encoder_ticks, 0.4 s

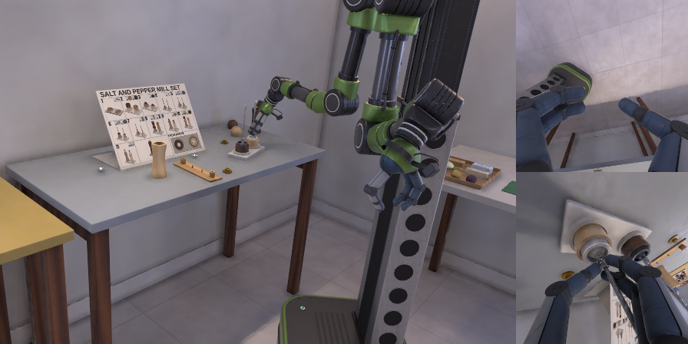R joints 52 0 96 8 -64 -137, 423 -512 89, 44 34 -83, -13 94 31, 1, tips 0 -9 145, 12 13 147, -12 5 145. L joints 94 -7 131 36 -101 130, 120 552 233, 0 0 -100, 87 50 0, 42, tips 0 30 129, 12 -29 131, -12 -29 131. Torso joints 732. Base. Camera 418 1408 605, -2 -94 -35, -100 -1 9
2639,2044,3143,2134,1325,493,1,0,-9,145,12,13,147,-12,5,145,3122,1969,3535,2462,894,3529,42,0,30,129,12,-29,131,-12,-29,131,732,0,0,2048

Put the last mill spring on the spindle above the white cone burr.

2638,2043,3141,2132,1329,493,0,0,-7,145,12,9,145,-12,5,145,3122,1969,3535,2461,894,3529,42,0,30,129,12,-29,131,-12,-28,131,732,0,0,2048
